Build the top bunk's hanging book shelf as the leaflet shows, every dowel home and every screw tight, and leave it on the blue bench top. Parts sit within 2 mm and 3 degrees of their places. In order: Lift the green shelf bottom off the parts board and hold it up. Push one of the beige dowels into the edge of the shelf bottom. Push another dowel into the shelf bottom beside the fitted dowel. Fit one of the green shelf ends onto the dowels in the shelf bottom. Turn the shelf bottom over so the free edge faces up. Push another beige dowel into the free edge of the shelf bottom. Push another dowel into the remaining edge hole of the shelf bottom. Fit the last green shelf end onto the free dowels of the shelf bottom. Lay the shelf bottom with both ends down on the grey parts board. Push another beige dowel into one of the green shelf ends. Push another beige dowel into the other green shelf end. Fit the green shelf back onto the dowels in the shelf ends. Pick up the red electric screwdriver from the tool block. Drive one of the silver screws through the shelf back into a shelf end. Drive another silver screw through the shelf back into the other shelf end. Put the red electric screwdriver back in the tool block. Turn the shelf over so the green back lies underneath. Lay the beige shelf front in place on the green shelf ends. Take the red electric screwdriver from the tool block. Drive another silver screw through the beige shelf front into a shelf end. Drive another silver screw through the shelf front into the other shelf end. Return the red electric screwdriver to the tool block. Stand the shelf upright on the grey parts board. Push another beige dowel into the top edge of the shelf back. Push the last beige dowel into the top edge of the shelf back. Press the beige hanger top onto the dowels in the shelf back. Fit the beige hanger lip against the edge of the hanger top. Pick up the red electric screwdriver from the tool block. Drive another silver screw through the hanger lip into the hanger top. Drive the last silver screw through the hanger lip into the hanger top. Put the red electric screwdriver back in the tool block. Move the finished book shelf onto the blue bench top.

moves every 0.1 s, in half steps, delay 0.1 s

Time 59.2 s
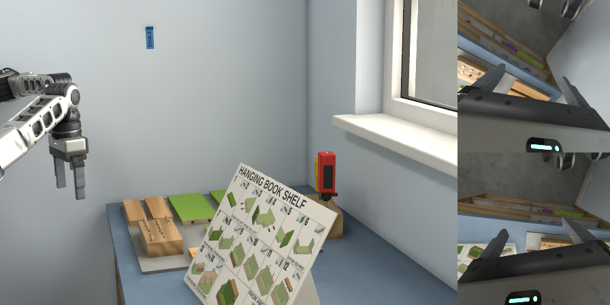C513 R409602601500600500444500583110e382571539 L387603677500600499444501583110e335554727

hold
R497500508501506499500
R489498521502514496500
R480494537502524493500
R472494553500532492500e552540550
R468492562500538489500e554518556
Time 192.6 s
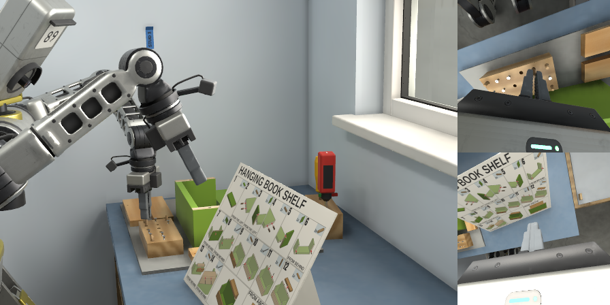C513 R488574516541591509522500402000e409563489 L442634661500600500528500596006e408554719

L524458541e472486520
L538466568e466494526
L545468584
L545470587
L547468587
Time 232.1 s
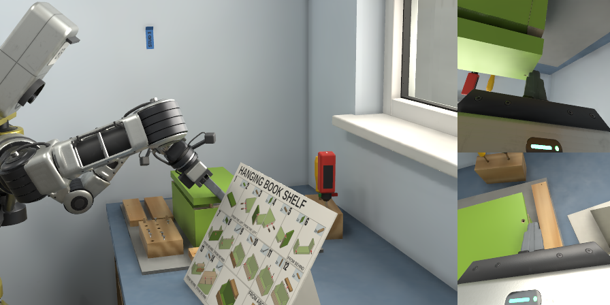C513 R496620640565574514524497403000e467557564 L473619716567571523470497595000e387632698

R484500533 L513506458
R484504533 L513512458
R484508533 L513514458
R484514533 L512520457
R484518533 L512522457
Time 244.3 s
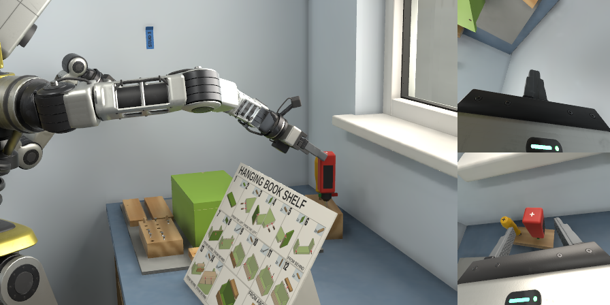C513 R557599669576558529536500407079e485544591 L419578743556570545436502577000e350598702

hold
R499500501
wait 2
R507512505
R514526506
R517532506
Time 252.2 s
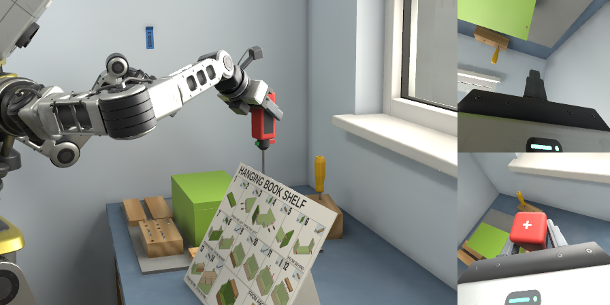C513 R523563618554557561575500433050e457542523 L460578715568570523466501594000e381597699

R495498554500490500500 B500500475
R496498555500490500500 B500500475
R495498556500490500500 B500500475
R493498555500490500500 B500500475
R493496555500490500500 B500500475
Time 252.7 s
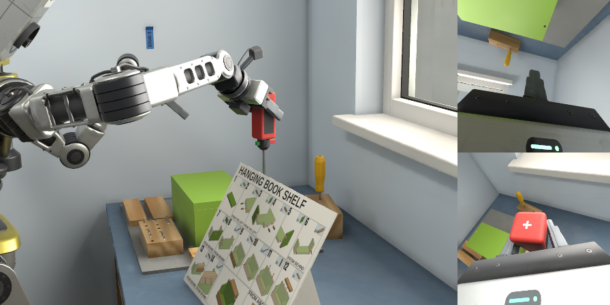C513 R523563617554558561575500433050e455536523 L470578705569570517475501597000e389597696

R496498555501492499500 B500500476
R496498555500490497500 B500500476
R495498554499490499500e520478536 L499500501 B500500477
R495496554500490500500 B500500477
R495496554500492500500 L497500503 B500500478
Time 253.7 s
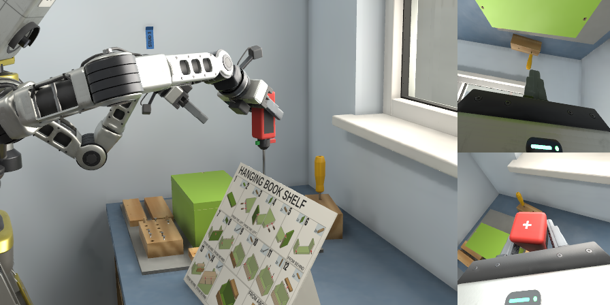C513 R523563618555557561574500433050e452530525 L484578686571570505491501600000e403597690

R495496545500492500500 L497500506 B500500483
R495498542500492500500e513492529 L497500506 B500500483
R497500538500492500500e512492527 L497500503 B500500484
R497498535501494499500 L497498503500498500500 B500500486
R497498535500494500500 L497498506 B500500487
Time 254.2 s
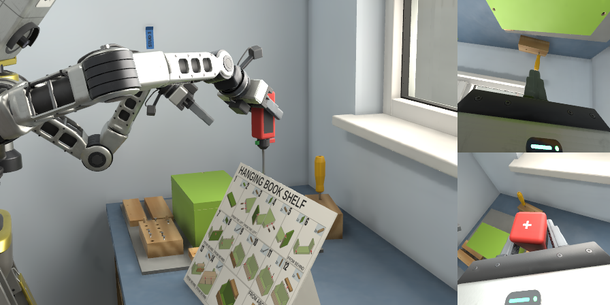C513 R523563619554557562575500434050e450528527 L487578679571570501497501600000e407598688

R497498532500494500500 L497500506 B500500488
R497498530500494500500 L497500506 B500500489
R497498527 B500500490
R496498525500496500500 L498500504499498499500 B500500491
R496498522500496500500 L497500506 B500500493
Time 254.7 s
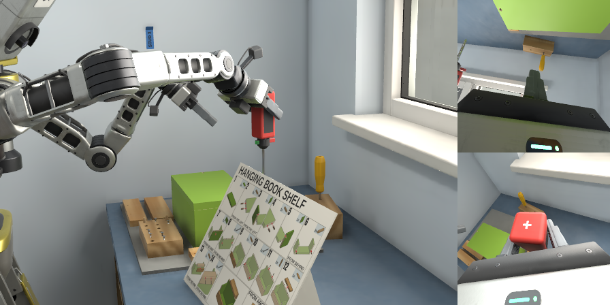C513 R523563621554557562575500434050e450528529 L490578675572570499500502600000e410598686

R498498518500496500500 L495500507500498500500 B500500495
R498498515 L495498507 B500500496
R498498513500498500500 L497500506 B500500497
R498498510500498500500 L497500506
R498498507 L497500506500498500500
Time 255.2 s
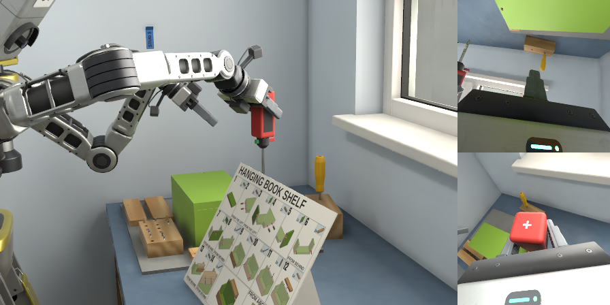C513 R523563622553557563576500435050e450529531 L490578675572570499500502600000e410598686

R498498507 L497500506
R498498504500498500500 L497500503
hold
R500498500
hold
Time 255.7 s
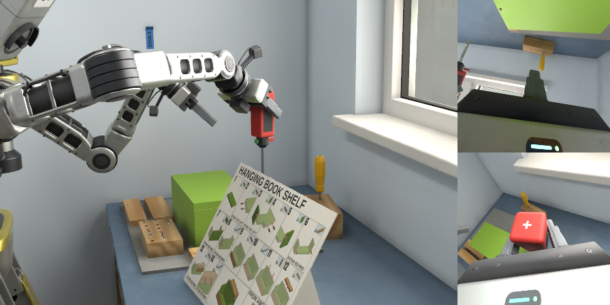C513 R523563623552558563577500436050e450529531 L489578676572570499499502600000e410598686

hold
hold
R476508509499494501500
R450520516497488503500
R427530524496484504500
R412536529494482505500
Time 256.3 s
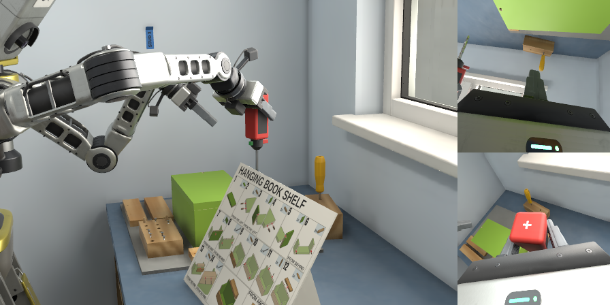C513 R516566626548559565580500441050e450529530 L489578676572570499499502600000e410598686

R404540534493480507500
R402540536494478508500
R402542533495478507500e501498504
R404542531495478507500e502496509
R402540533494478505500
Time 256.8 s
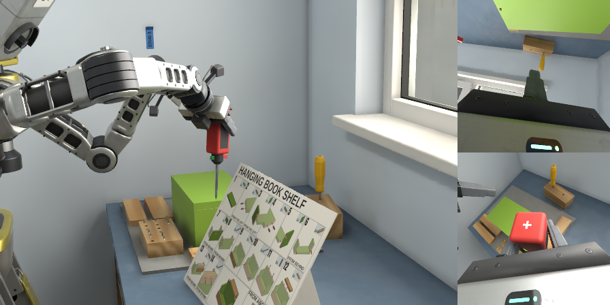C513 R491577635531565569590502457050e450529530 L489578676572570499499502600000e410598686

R402540533493478507500
R404540531493478507500
R405540533494478505500
R408540530495478507500e513502534
R415540526495480507500
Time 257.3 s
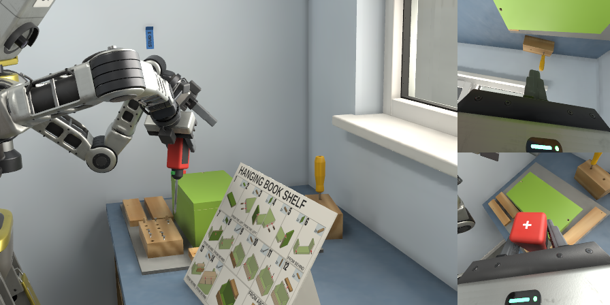C513 R465588644513570570597506476050e453530537 L489578676572570499499502600000e410598686

R445542518496488504500
R474540507
R494524500
R499508499
hold
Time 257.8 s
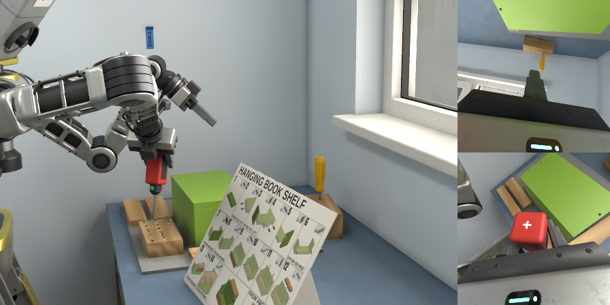C513 R455597647506572569598508483050e455533542 L489578676572570499499502600000e410598686

hold
hold
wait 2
R500512494500498500500
R502526490
R500530489
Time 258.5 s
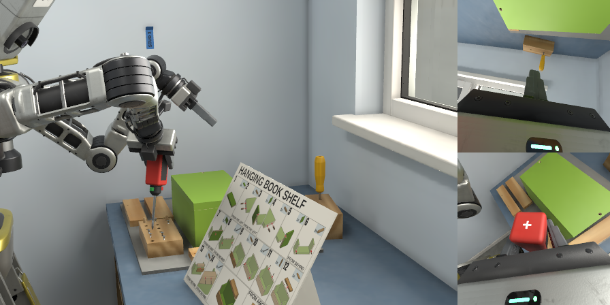C513 R455599647506572569598508484050e455535541 L489578676572570499499502600000e410598686

R499524490e502514496
R499516493e500506500
R499512496e500506500
R499510499e501508499
R499508499e501508499
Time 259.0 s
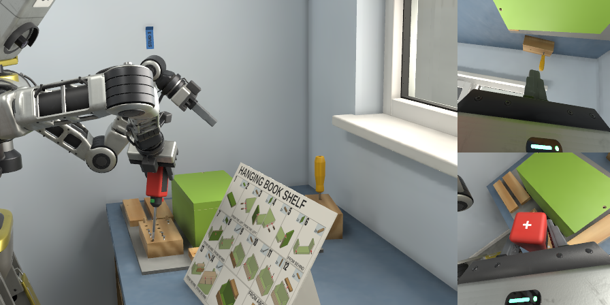C513 R455605645506572569598508484050e456538540 L489578676572570499499502600000e410598686

Re500504500
hold
hold
hold
R501506504496500501500
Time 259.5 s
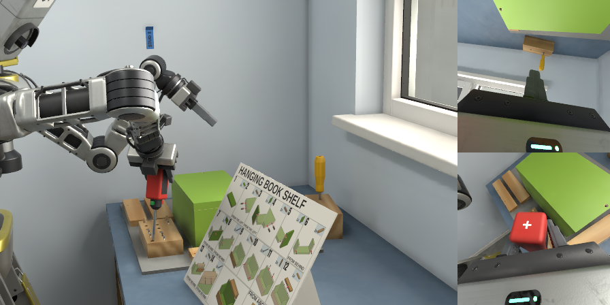C513 R455606645506572569598508484050e456539540 L489578676572570499499502600000e410599686

R507512510491500505500e504482531
R509514513487500507500
R508512514487500507500
R508512512487500507500
R508510512488500505500
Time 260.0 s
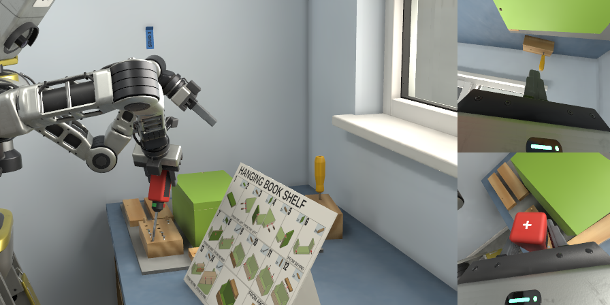C513 R457610648501579561598512483050e457536549 L489578676572570499499502600000e410598686

R505506506
R501504501499500501522 L499500499500502500540
R501500499500500500500 L499500490503508503540
L499500482504516504540
L497502470507528507536
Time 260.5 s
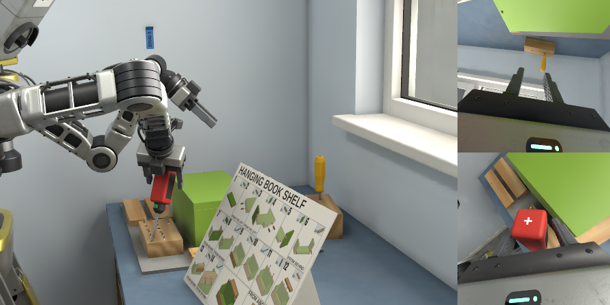C513 R457611649500581559598513482072e458536551 L489578674570571496506500600050e411598687

R499498499e499492501 L495502459511538512500
R499486490e496488490 L494502449514548515500
R501474480e492484477 L493502442513556518500e524466511
R501464475 L491504440515558519500e523454528
R500454473 L490504442516558518500e522442539
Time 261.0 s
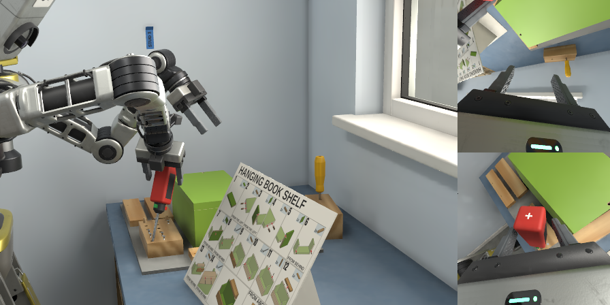C513 R457606645500581559598513482072e456533547 L487579660553582477549493587076e416590689

R501440466 L488504443513560518500e523434536
R506432454497500500500 L485504446513560518500e522434526
R521446434492502497500 L482506454511560515500e516436526
R537468417485502495500 L476510465507562513500e510444526
R546482408480502496500 L468514483500562511500e500458530
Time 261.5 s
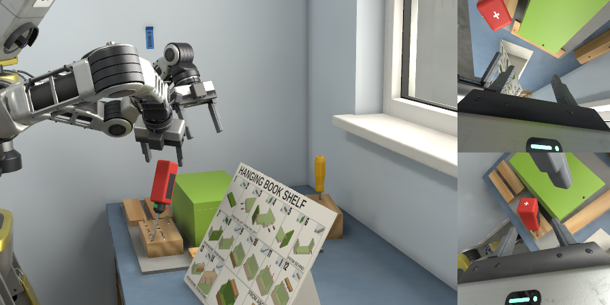C513 R462592630502584554598510481072e450527531 L483580647523591465589495545076e421573697

R551486407479502495500 L459516497494562508500e492474532
R551488404479504495500 L453520508490562507500e484486536
R551488404479504495500 L448522515487562507500e482492536
R551486404476504495500 L448524518487560507500e482496530
R552486406476504495500 L450522519487560504500e486488526
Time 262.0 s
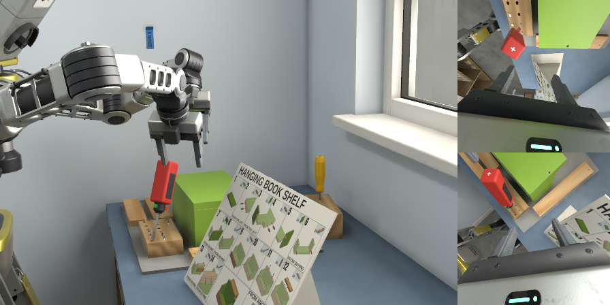C513 R475588605508593537597501477072e442526519 L470586649492587452599503489076e417568706

R553486405479504495500 L455518517487552504500e489482524
R552486403479502495500 L464516514490542504500e494488514
R551486404478502493500 L476522509494528503500e497500506
R551484404478504493500 L486526505497516503500e497512500
R551484404478504493500 L493520504499508501500
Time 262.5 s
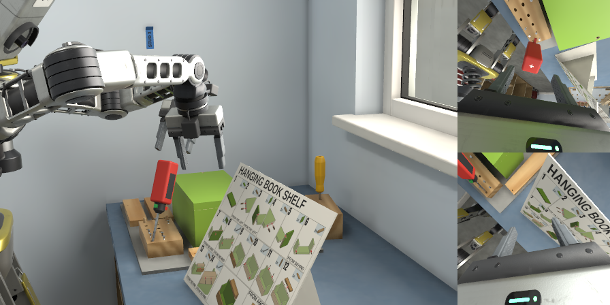C513 R488584579513597518596492475072e437526512 L462591652473583451590503456076e415567710

R549486409479504495500
R540490425483504496500
R529490446487502495500
R515494472
R506498492497500500500
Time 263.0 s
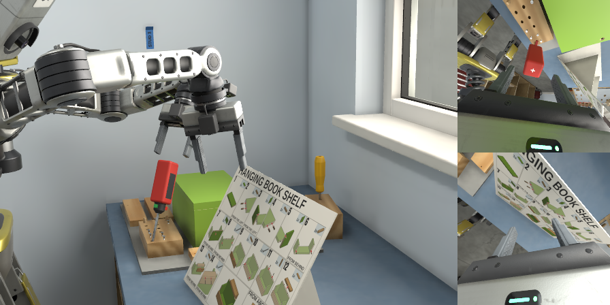C513 R497581562517598505595485474072e435527510 L461592652473583451589503455076e415568710

hold
hold
hold
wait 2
L497514494500504497500
L492530488499506496500
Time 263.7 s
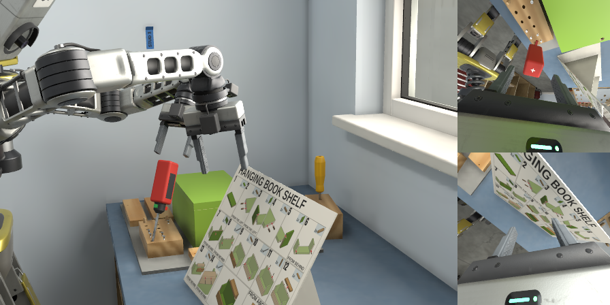C513 R497581562517598505595485474072e435527510 L461593652473583451589502454076e415569709

L487544482
L487552480499502499500
L488558478
L488558478
L488552481
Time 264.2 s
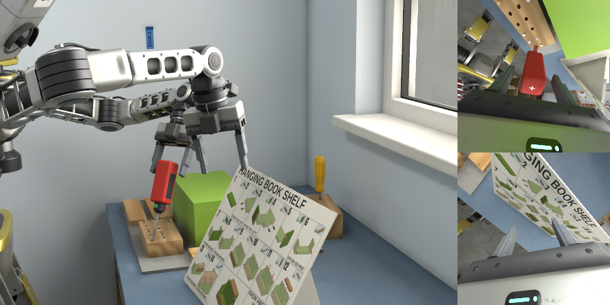C513 R498581562517598505595485474072e435527510 L458607646473583451588500452076e412577709

L489544483
L493532487
L496520493
L499510496
L499504499501500499460
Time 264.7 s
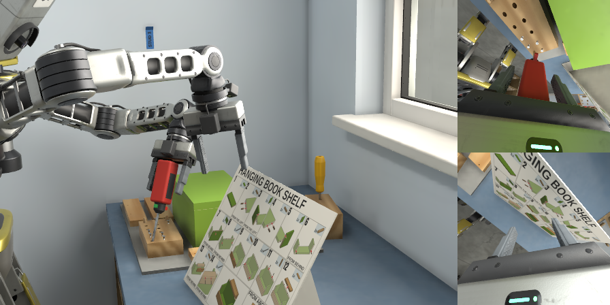C513 R497581562517598505595485474072e435527510 L456615643473583451588500452076e411581708

L500500500501500499460
L500500500500500500460
L503500500500500500490
L500498500500500500490
L500498500500500500490
